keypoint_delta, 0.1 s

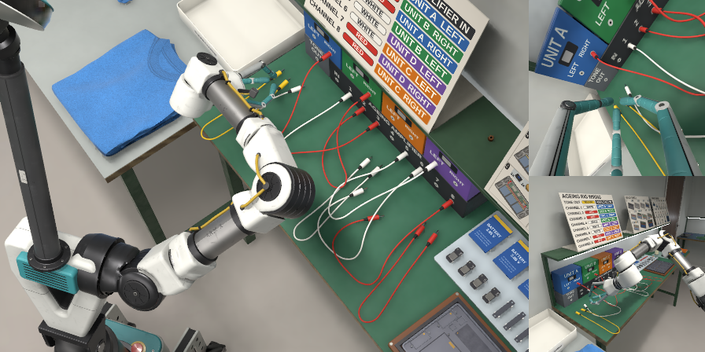R -133 1731 1158, 56 64 53, -46 77 -44, 14, tips 0 -14 200, 11 7 199, -12 6 200. Base. Camera 1829, -8 89 46, 100 9 0

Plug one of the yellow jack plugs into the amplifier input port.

R485536490492499510489506504t500500500i500500500m500500500 B500500500
